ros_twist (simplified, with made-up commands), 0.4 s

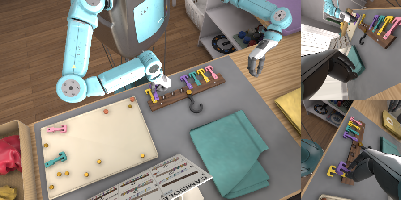R 319 -205 74, -32 -25 -91, 68 61 -41, 0, tips 14 38 124, 16 56 125, 7 45 63. L 634 97 147, 44 -25 -86, 34 94 -10, 10, tips 15 -34 124, 21 -59 125, 4 -59 125. Base. Camera 651 -587 880, -34 35 -87, 77 63 -5

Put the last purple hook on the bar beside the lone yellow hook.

right_twist: {linear: {x: -0.005, y: 0.051, z: -0.022}, angular: {x: -0.07, y: 0.05, z: 0.61}}
right_gripper: {position: 0.000}
right_thumb: {thumb_x: 0.000, thumb_y: 0.000, thumb_z: 0.000}
right_index: {index_x: 0.000, index_y: 0.000, index_z: 0.000}
right_middle: {middle_x: 0.000, middle_y: 0.000, middle_z: 0.000}
left_twist: {linear: {x: 0.000, y: 0.000, z: 0.000}, angular: {x: 0.00, y: 0.00, z: 0.00}}
left_gripper: {position: 0.010}
left_thumb: {thumb_x: 0.000, thumb_y: 0.000, thumb_z: 0.000}
left_index: {index_x: 0.000, index_y: 0.000, index_z: 0.000}
left_middle: {middle_x: 0.000, middle_y: 0.000, middle_z: 0.000}
cmd_vel: {linear: {x: 0.000, y: 0.000}, angular: {z: 0.000}}
